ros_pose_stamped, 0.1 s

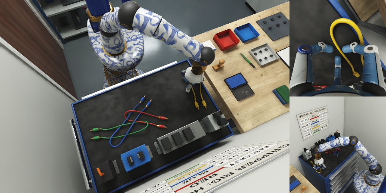R 523 276 -1, 1 -1 -100, 97 25 1, 26, tips 0 -21 132, 18 11 132, -18 11 132. Base. Camera 767 -82 786, -33 13 -94, 40 92 -1
pose: {position: {x: 0.5234, y: 0.2755, z: -0.0012}, orientation: {x: 0.614, y: 0.789, z: 0.000, w: 0.006}}
gripper: {position: 0.0258}
thumb: {thumb_x: 0.0000, thumb_y: -0.0208, thumb_z: 0.1320}
index: {index_x: 0.0179, index_y: 0.0109, index_z: 0.1319}
middle: {middle_x: -0.0181, middle_y: 0.0107, middle_z: 0.1322}
base: {forward: 0.0000, left: 0.0000, turn_left: 0.000}

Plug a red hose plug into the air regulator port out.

pose: {position: {x: 0.5235, y: 0.2756, z: -0.0033}, orientation: {x: 0.614, y: 0.789, z: -0.001, w: 0.005}}
gripper: {position: 0.0266}
thumb: {thumb_x: 0.0000, thumb_y: -0.0211, thumb_z: 0.1324}
index: {index_x: 0.0189, index_y: 0.0099, index_z: 0.1329}
middle: {middle_x: -0.0183, middle_y: 0.0109, middle_z: 0.1327}
